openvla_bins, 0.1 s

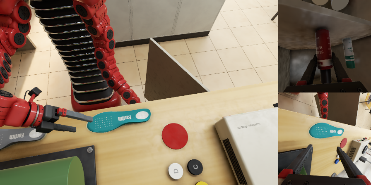R -200 109 570, 60 31 73, 77 -47 -43, 80. L 125 302 996, 52 85 0, 82 -50 27, 40. Camera 1579, 2 -46 -89

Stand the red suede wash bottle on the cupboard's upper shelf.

128 128 128 128 128 128 255 128 128 128 128 127 129 98
